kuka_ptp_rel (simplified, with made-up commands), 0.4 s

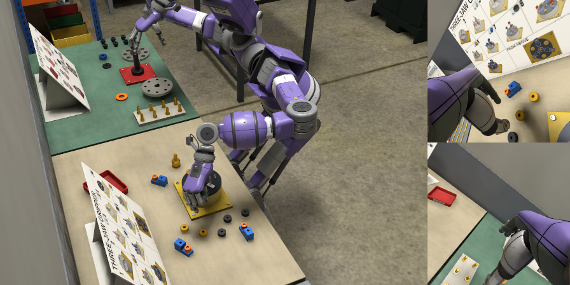R joints 133 48 -52 125 -94 115 -110, 422 -156 331, 0 0 -100, 100 0 0, 96, tips 15 -12 123, 21 106 124, 4 106 125, -13 107 122. L joints 148 79 -119 103 56 -77 56, 508 493 119, -13 21 -97, -85 -53 0, 20, tips 15 -22 124, 15 -71 126, 6 -43 74, -10 -40 66. Torso joints 358. Base. Camera 888 1447 1211, -32 -70 -64, -90 43 -2

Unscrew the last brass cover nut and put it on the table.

L: PTP_REL {A1 0.34, A2 9.67, A3 7.18, A4 1.85, A5 25.26, A6 15.63, A7 -57.19}
L: GRIP(20.1)
